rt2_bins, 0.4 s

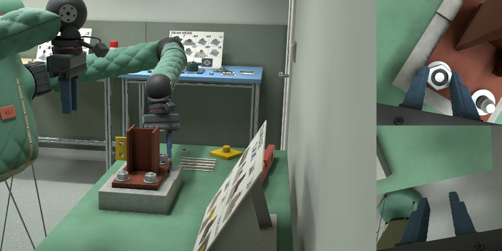R 658 -520 335, 0 0 -100, 14 -99 0, 28. L 723 -76 101, 18 -33 -93, -88 -47 0, 30. Camera 1267 -1611 602, -28 93 -24, 96 29 2

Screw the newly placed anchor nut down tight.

0 128 128 128 128 128 128 190 129 128 128 128 128 68 195
